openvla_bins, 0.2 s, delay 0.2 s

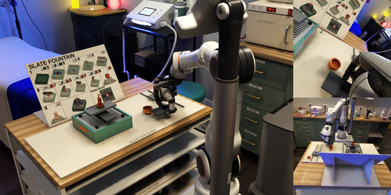R 80 58 1473, 6 91 40, -44 -34 83, 27, tips 23 33 156, 24 98 156, 9 64 89, -15 61 79, -31 59 72. Base. Camera 740, -5 -90 -43

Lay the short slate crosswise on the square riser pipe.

120 113 118 126 103 115 23 128 128 128 128 128 128 128 128 128 128 128 128 128 128 128 128 128 128
